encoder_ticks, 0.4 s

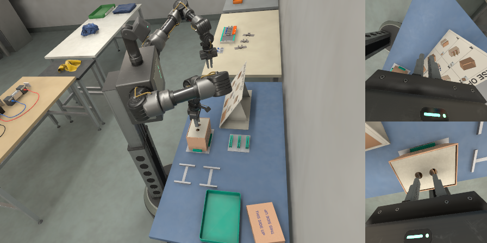R joints 98 -2 -115 133 -65 -11 -124, 304 -56 167, -1 1 -100, -26 -97 -1, 33. L joints 122 51 -122 125 -74 13 78, 431 349 297, 0 0 -100, 99 13 0, 12. Torso joints 879. Base. Camera 378 -1133 1222, -11 72 -69, 99 -2 -17
3157,2023,741,3556,1303,1923,633,33,3437,2627,662,3470,1207,2193,2932,12,879,0,0,2048

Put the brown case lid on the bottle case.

3157,2027,740,3559,1303,1921,631,33,3435,2623,663,3468,1208,2193,2935,12,879,0,0,1983
